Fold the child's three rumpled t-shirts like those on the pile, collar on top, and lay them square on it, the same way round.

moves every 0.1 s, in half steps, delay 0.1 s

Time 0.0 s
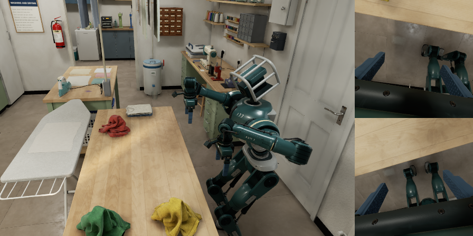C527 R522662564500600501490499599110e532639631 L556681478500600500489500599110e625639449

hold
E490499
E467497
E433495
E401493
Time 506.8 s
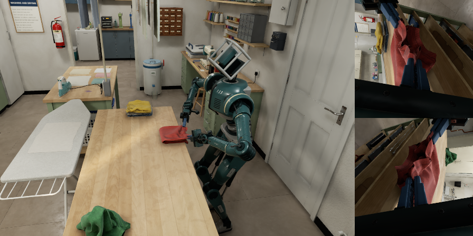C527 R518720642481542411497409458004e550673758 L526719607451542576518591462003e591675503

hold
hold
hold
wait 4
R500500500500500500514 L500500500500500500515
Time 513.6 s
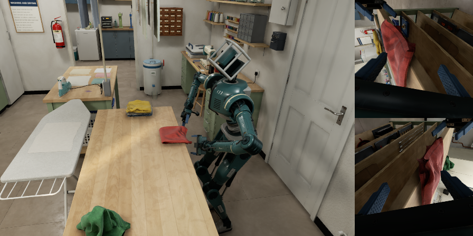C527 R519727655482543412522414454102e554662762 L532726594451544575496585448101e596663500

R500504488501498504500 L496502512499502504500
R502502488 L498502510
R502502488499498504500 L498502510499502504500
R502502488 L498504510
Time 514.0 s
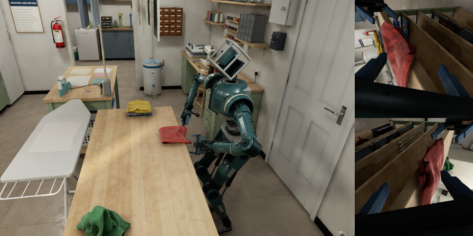C527 R519727652482543412524415454102e552664762 L531726596451543576494585448101e596667501

R500502488500500502500 L496504510497502504500
R500502488499498504500 L496502512
R502502488499498504500 L498502512499502504500
R502502490 L498502510
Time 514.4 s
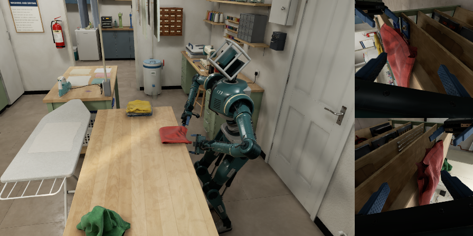C527 R520728650482542411527415455102e551666761 L530727599451543576491584447101e596671502

R502502488502500502500 L496502510
R500502488 L494502509
R500500488 L496502510
R502500488500498500500 L496502510500500502500
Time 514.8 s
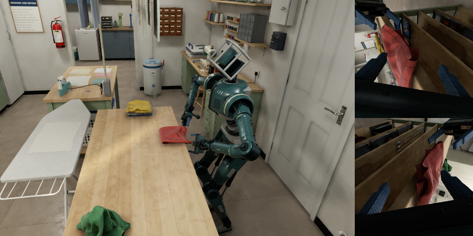C527 R520728647482542411528416454102e549668760 L530728601451542576490584447101e596674502

R502500488 L496500512
R500502490500500502500 L496502512
R502502490 L496502512
R502502488 L496500510498500502500
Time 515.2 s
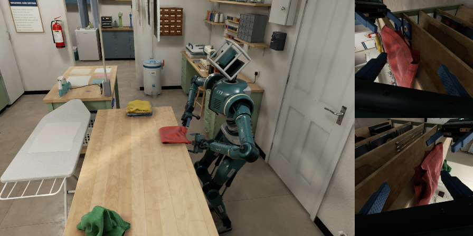C527 R520728645482542411529416454102e547670759 L529728603451542576489584447101e596678504

R502502488 L496500510
R500502488 L498500512
R502502490 L498500512
R502500490500498502500 L496498510
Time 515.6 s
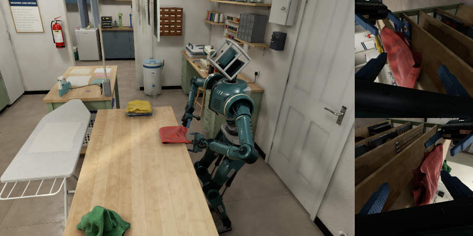C527 R521729642482542411529416455102e546672757 L528728606451543576489583446101e596681505

R502500490 L496500510
R500500488 L496500512
R500500488 L498500512500502500500
R502500488 L498500510
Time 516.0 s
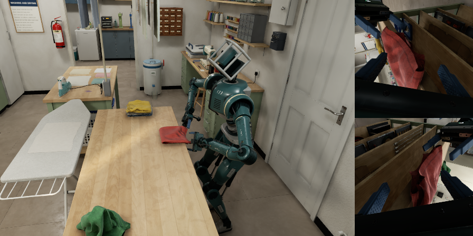C527 R521729640482542411530416455102e544673756 L527728608451542576489583446101e595684506

R502500488 L498500510
R502500488 L498500512500500502500
R502500490 L496500512
R502500490 L496500512
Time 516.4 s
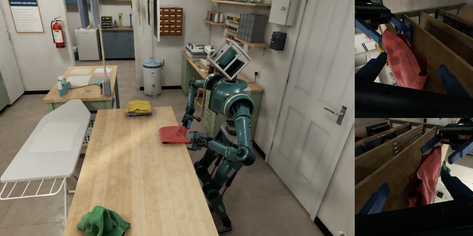C527 R521729638482542411530416455102e543675755 L527728610451542576488583446101e594686507

R502500488502500502500 L496500510
R500500488 L498500510
R500500488 L498500510
R498500488 L496500512
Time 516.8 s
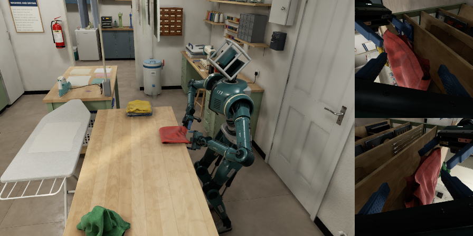C527 R522729635482542411531417454102e541676753 L526728612451542576487583446101e593688509

R500500488e484500489 L496500512
R500500490 L496500510
R499500492 L496502510
L497502506498500502500
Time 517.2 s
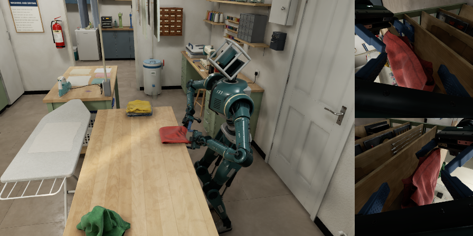C527 R521729633482542411531417454102e538677751 L525728615451542576487583446101e592691510

hold
L502498500500502500500
hold
hold
